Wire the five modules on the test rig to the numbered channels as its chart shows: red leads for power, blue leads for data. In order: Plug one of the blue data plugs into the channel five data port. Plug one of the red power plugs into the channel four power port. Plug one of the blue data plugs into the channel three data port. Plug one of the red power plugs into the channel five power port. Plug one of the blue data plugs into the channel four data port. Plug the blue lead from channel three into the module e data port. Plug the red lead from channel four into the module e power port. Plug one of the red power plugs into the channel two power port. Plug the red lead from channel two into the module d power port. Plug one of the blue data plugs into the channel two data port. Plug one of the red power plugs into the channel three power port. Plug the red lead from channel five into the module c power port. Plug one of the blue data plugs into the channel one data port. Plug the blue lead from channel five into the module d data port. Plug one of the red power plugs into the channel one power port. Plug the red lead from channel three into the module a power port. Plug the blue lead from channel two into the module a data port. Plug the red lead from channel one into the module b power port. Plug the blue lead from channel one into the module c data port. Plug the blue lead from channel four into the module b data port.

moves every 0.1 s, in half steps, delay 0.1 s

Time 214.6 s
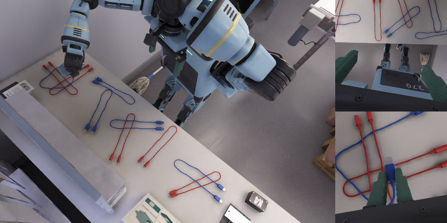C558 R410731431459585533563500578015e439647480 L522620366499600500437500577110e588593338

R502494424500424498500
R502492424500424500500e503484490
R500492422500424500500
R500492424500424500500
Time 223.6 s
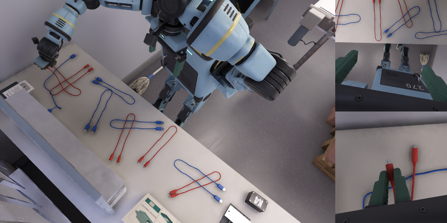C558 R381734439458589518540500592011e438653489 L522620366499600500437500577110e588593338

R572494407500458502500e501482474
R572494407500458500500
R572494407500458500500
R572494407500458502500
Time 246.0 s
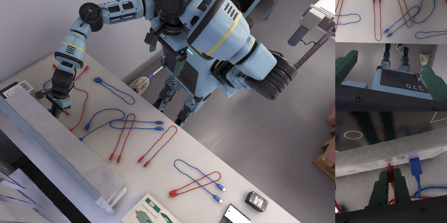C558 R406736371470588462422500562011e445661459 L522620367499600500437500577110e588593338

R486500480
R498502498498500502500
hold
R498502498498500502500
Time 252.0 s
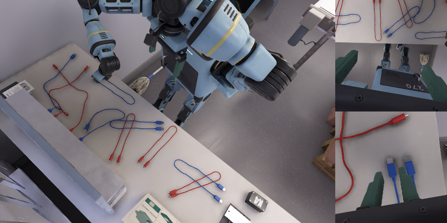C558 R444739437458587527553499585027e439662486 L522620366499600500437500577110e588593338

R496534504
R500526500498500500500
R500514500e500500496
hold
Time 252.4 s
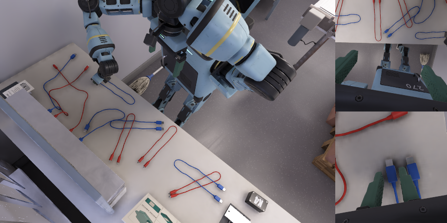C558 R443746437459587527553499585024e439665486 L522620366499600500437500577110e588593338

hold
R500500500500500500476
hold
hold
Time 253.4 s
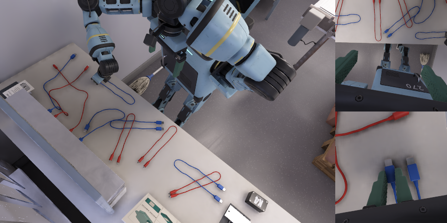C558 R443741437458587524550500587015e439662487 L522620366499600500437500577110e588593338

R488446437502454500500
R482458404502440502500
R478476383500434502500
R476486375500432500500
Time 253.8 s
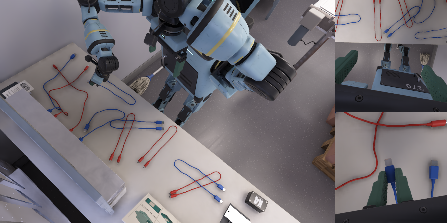C558 R440733418451587506511499599015e439656480 L522620366499600500437500577110e588593338

R474486375498432500500
R474486375498432500500
R476488377498432500500e510486457
R476488377498432500500
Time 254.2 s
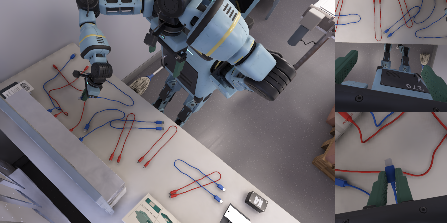C558 R434730391455587482461499592015e441653469 L522620366499600500437500577110e588593338

R474492381498434502500
R470512398498444502500
R468530420498456500500
R471536445498472500500
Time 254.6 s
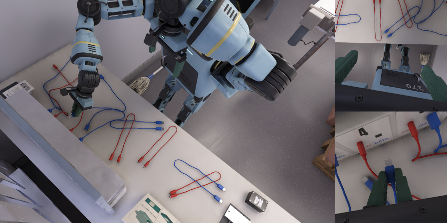C558 R428732369466587464427500569015e444656460 L522620366499600500437500577110e588593338

R477532466500484500500
R487522485
hold
R500502502498500500500
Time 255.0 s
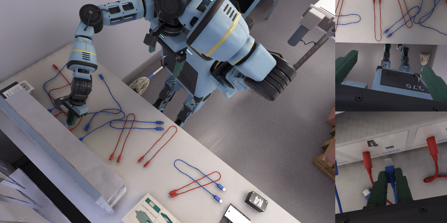C558 R425737365468587462422500563015e446660456 L522620366499600500437500577110e588593338

hold
hold
R498500498
R494500497
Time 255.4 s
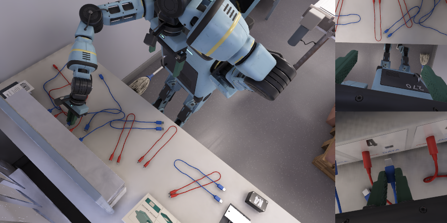C558 R425737365469587461422500563015e446660457 L522620366499600500437500577110e588593338

R492498495
R490498495
R490498495
R490498497
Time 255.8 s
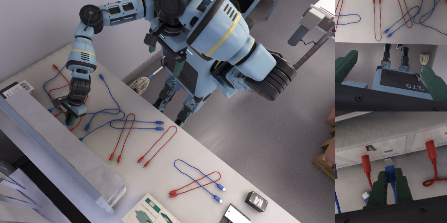C558 R423736364469587461422500563015e446660456 L522620366499600500437500577110e588593338

R490496497
R488498495
R491500493
R493500491
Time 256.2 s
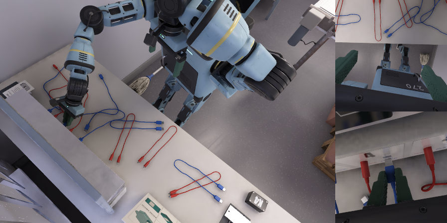C558 R421736363469587461422500563015e447661455 L522620366499600500437500577110e588593338

R493498491
R493500491
R491502489
R491502489
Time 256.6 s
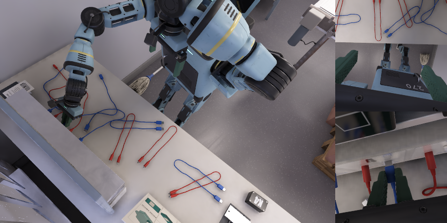C558 R420736361469587461422500563015e448661453 L522620366499600500437500577110e588593338

R491502489
R489502487
R485502484
R484502482
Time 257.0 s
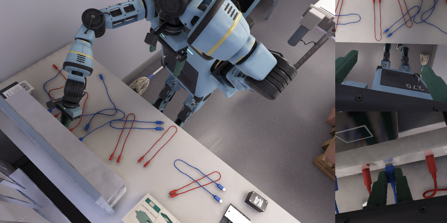C558 R419736360469587462422500563015e449662451 L522620366499600500437500577110e588593338

R485502484
R498502498498500502500
hold
hold
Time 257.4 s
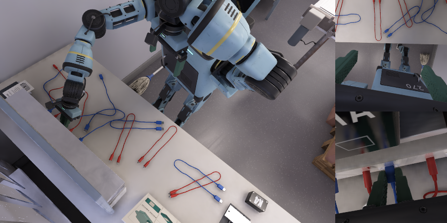C558 R419736360469587462423500563015e448662451 L522620366499600500437500577110e588593338

hold
hold
hold
R498502498
R500502500498498500512
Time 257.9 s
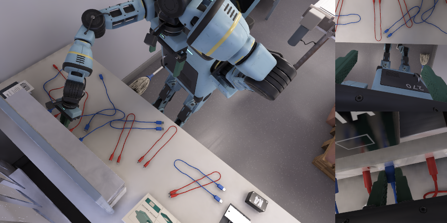C558 R419736360469587462423500563015e448662451 L522620366499600500437500577110e588593338

hold
R500504500500500500500
hold
R502498504
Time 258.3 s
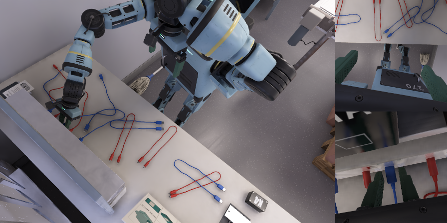C558 R419736359469587461422500563027e448662451 L522620366499600500437500577110e588593338

R509482513
R522466522500498502500
R548456525500482502500
R574458522500466500500
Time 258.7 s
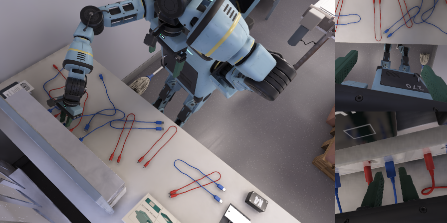C558 R422731363469586460421500561027e445657457 L522620366499600500437500577110e588593338

R591480511500448500500
R595508497500438500500
R565534494500454500500
R524540496500478500500
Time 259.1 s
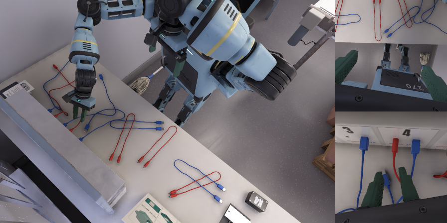C558 R441729365486586452404500528027e443656463 L522620366499600500437500577110e588593338

R504528498500492500500
R500510500
hold
hold
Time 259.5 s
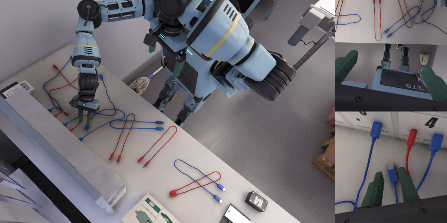C558 R442734364488586451402499522027e443658462 L522620366499600500437500577110e588593338

R500516500
R502534502498502498497
R504546502498504500500
R502546502
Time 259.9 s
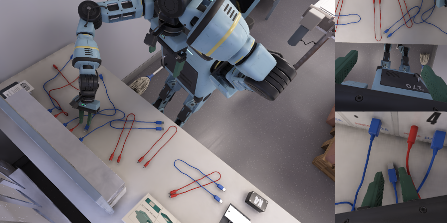C558 R443738365488586450403500523024e444662462 L522620366499600500437500577110e588593338

R502540500
R500530500
R500516500
hold
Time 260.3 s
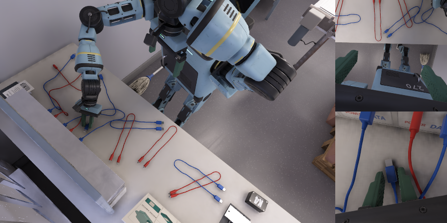C558 R443746365488586450403500524024e445666461 L522620366499600500437500577110e588593338

R500500500
R500500500500500500476
hold
R500500500
hold
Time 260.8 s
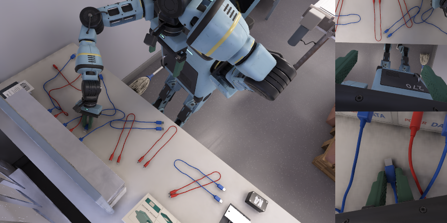C558 R443746365487586450403500524015e445666461 L522620366499600500437500577110e588593338

hold
hold
R500478500
R500452500
R498422502500502500500e491448513
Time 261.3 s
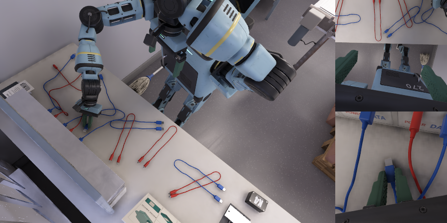C558 R443741365487586450403500524015e444663462 L522620366499600500437500577110e588593338

R491404507500504498500e490438519
R468398523500512498500
R441406542502520498500
R426414553502526500500
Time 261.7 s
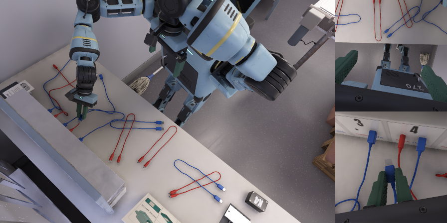C558 R436721370484586452405500532015e441650469 L522620366499600500437500577110e588593338

R422416556500528500500
R424418557500528500500
R422418554502530498500
R420430554502528498500
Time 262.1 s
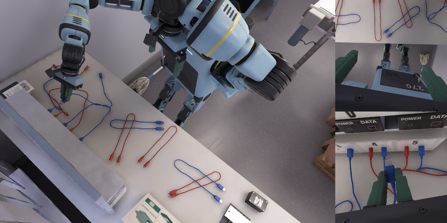C558 R419703382474586457415500552015e440642480 L522620366499600500437500577110e588593338

R423452551502524500500e501476532
R438504520500516500500
R460554482
R473564467
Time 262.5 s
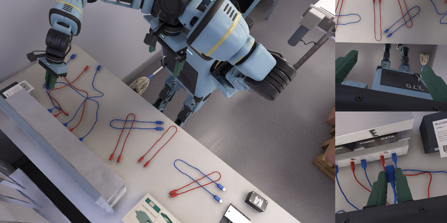C558 R406703386470587460421501562015e440642481 L522620366499600500437500577110e588593338

R481542470500502502500
R489518485
R496506496
R500500500
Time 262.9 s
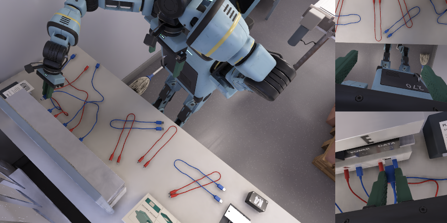C558 R403708382469587461422500563015e440646476 L522620366499600500437500577110e588593338

hold
hold
hold
R498498498
